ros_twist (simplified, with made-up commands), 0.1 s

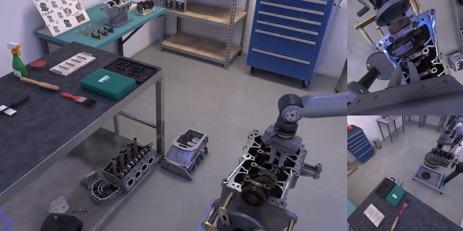R 582 181 1050, 0 0 -100, 97 -23 0, 22. Base. Camera 525 1099 1864, 36 -72 -60, -89 -45 2

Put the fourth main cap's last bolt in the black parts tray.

twist: {linear: {x: 0.000, y: 0.000, z: 0.000}, angular: {x: 0.00, y: 0.01, z: -0.41}}
gripper: {position: 0.022}
cmd_vel: {linear: {x: 0.000, y: 0.000}, angular: {z: 0.00}}
